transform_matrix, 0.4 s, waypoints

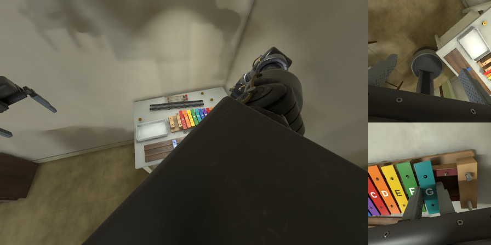R 250 -718 59, 13 18 -98, -56 -80 -22, 24. L 590 102 503, 0 0 -100, 0 -100 0, 110. Base. Head -49 57. Camera 96 -53 817, 36 -41 -84, -75 -66 0
right matrix: 0.822 -0.556 0.127 0.250 -0.570 -0.801 0.182 -0.718 0.000 -0.222 -0.975 0.059; gripper: 0.024
left matrix: 1.000 0.000 0.000 0.590 0.000 -1.000 0.000 0.102 0.000 0.000 -1.000 0.503; gripper: 0.110
base: 0.000 0.000 0.000
head: -0.851 1.001

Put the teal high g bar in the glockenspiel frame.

right matrix: 0.822 -0.556 0.127 0.250 -0.570 -0.802 0.180 -0.718 0.001 -0.220 -0.975 0.059; gripper: 0.036
head: -0.849 1.001
